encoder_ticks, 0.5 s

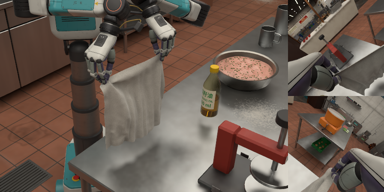R joints 99 -7 -90 63 61 -102 109, 594 116 328, 6 6 -100, 75 -66 0, 0, tips 16 46 119, 21 59 122, 4 57 122, -12 53 120, -28 56 107. L joints 61 61 -41 127 50 -115 79, 459 305 329, 1 0 -100, -80 -60 0, 0, tips 18 -49 121, 21 -63 123, 4 -50 124, -13 -50 120, -28 -53 107. Torso joints 504. Camera 1591 122 914, -83 10 -55, 11 99 1
3179,1969,1021,2767,2744,891,3286,0,16,46,119,21,59,122,4,57,122,-12,53,120,-28,56,107,2744,2737,1585,3492,2620,740,2946,0,18,-49,121,21,-63,123,4,-50,124,-13,-50,120,-28,-53,107,504

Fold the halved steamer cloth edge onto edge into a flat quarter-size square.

3179,1969,1021,2767,2744,891,3285,0,17,54,115,20,49,119,4,54,121,-12,53,120,-27,56,108,2744,2737,1585,3492,2620,740,2946,0,18,-64,113,20,-55,121,5,-43,120,-13,-50,120,-28,-54,107,504
